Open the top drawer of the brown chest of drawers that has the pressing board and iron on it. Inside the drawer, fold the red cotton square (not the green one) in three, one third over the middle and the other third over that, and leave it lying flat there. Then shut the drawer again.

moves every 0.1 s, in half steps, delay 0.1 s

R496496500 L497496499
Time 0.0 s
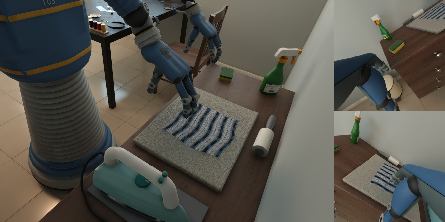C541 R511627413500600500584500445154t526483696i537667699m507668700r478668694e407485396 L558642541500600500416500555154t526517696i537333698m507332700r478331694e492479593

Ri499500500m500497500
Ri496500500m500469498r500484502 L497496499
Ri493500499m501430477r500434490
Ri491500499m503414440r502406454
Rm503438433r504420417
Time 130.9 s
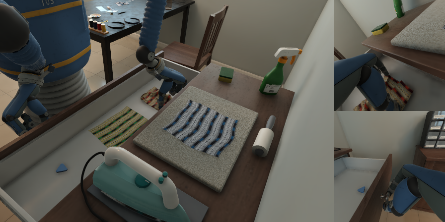C541 R383674396542585468440499420010t526542698i532585699m511572601r481569590e403554378 L520678472503600494414500449076t527496698i527358700m511430619r482435606e492516509

L489462509t500494500i500505500m500500495r500500495
L483448516501508497500t500492500i501507500m500500495r500500495
L478442525501518497500t500486499i501513499m500500495
L476454535502530499500t500485499i501514499m500500495r500499496
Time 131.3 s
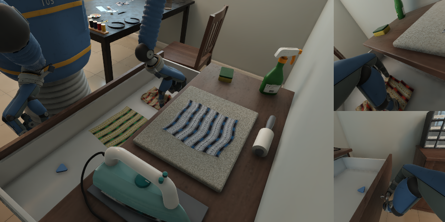C541 R383674396542585468440499420010t526543698i532585699m511572601r481569590e403554378 L519675473504600494414501449063t527488698i527367700m511430612r482435599e492512510

L477470541502540499500t499500500i499502500m500500509r500500509
L478482545504546500500t500498500i499504500
L478488545504548500500t500491500i499503500
L478488543504548500500r500500502
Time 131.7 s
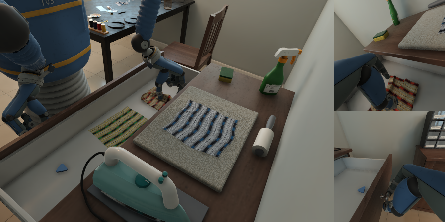C541 R383674396542585468440499420010t526543698i532585699m511572601r481569590e403554378 L515669478504600495406502465050t527479698i527376700m511431617r482435604e492505513

L476490544504548500500t500494500i500504500
L477490546504546500500t500495500i500504500
L480490538502540499500i500504500
L485492526502526499500t500496500i500503500m500499500
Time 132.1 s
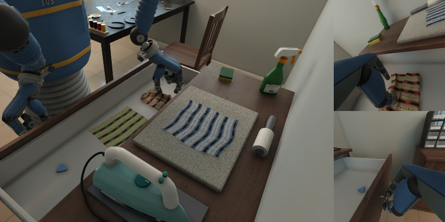C541 R383674396542585468440499420010t526543698i532585699m511572601r481569590e403554378 L512668484503600496400503491036t527468698i527382700m511431619r482435606e493501518

L491496515500514500500t500499500i499500500
Li500502500
hold
Li500502500
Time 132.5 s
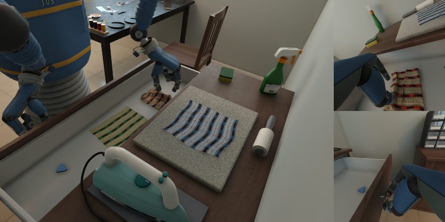C541 R383674396542585468440499420010t526543698i532585699m511572601r481569590e403554378 L511667488503600496400503503032t527465698i527383700m511430619r482435606e495500521

hold
R498498501
hold
hold
R498496501
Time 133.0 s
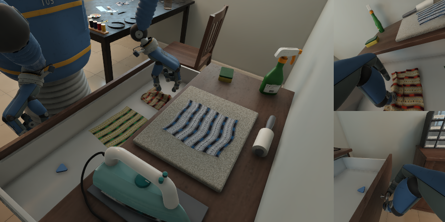C541 R383674396542585468440499420009t526543698i532584699m511572601r481569590e403555378 L511667488503600496400503502032t527465698i527385700m511430619r482435606e495500521

hold
Rt504529493i505468485 L497496503500502500500
L493496510500510500500
Ri505469486 L490494517502520499500
Rt504523495i505477490m500501499r500500499 L486492528502530499500
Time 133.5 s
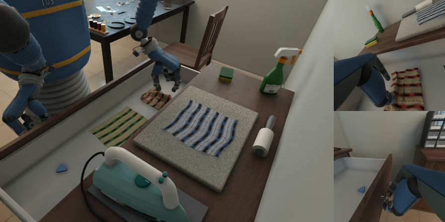C541 R383675396542585468440499420008t526543698i531583698m511572601r481569590e403555378 L510667488503600496400503505032t527465698i527385700m511430619r482435606e495500522

Rt503518496i503484494m500501498r500501498 L483490536502538499500
Rt501516496i500486494m500501499 L480490539502542499500
Rt500520495i497482492r500500501 L479490542502546499500
Rt503523494i502479491m500500501r500499501 L479492540503546501500
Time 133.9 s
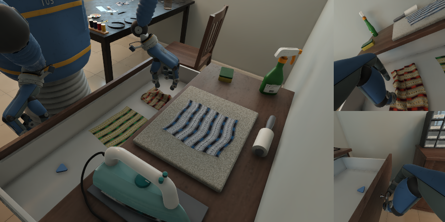C541 R383675396542585467440499420009t525543698i531584699m511573599r481570588e403555378 L508666493503600497403503524032t527465698i527385700m511430619r482435606e496499527

Rt504524494i504478490 L478490543503546501500
Rt504518497i503484494 L477490541503544501500
Rt503519496i503482493 L478490538503542501500
Rt504522495i504479492 L482492534502534499500
